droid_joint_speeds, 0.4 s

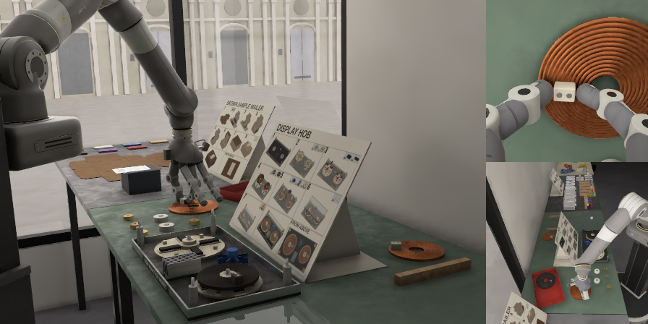R joints -12 55 -18 97 22 38 73, 628 -16 881, 1 2 -100, -33 -94 -3, 23, tips 0 -26 176, 30 123 158, 0 20 177, -30 125 157. Torso joints 896. Base. Camera -724 -929 1292, 87 46 -19, 46 -89 -4

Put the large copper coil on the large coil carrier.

[0.00, 0.00, 0.00, 0.00, 0.00, 0.00, 0.00, 0.99, 0.000, 0.056, -0.022, 0.000, -0.014, 0.012, 0.000, -0.081, -0.042, 0.000, -0.013, 0.012, 0.000, 0.000, 0.000, 0.000]
